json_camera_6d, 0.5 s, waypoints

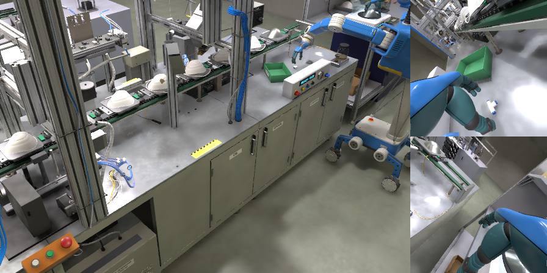R 1294 -957 2908, 0 81 59, -70 -42 57, 96, tips 15 -12 123, 21 106 124, 4 106 125. L 692 -575 2832, 0 81 59, 72 -42 56, 69, tips 15 -5 124, 21 -90 126, 4 -88 125. Base. Camera 1281, 0 -80 -59
{"right": {"position": [1.294, -0.957, 2.908], "rotation": [-0.711, 0.418, -0.565, -0.703, -0.419, 0.575], "gripper": 0.096, "thumb": [0.015, -0.012, 0.123], "index": [0.021, 0.106, 0.124], "middle": [0.004, 0.106, 0.125]}, "left": {"position": [0.692, -0.575, 2.832], "rotation": [-0.697, -0.422, 0.579, 0.717, -0.415, 0.560], "gripper": 0.069, "thumb": [0.015, -0.005, 0.124], "index": [0.021, -0.090, 0.126], "middle": [0.004, -0.088, 0.125]}, "base": [0.000, 0.000, 0.000]}

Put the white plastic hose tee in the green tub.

{"right": {"position": [1.294, -0.957, 2.908], "rotation": [-0.711, 0.418, -0.565, -0.703, -0.419, 0.575], "gripper": 0.096, "thumb": [0.015, -0.012, 0.123], "index": [0.021, 0.106, 0.124], "middle": [0.004, 0.106, 0.125]}, "left": {"position": [0.686, -0.535, 2.855], "rotation": [-0.697, -0.424, 0.579, 0.717, -0.415, 0.560], "gripper": 0.056, "thumb": [0.015, -0.011, 0.124], "index": [0.021, -0.085, 0.126], "middle": [0.004, -0.084, 0.125]}, "base": [0.000, 0.000, 0.000]}
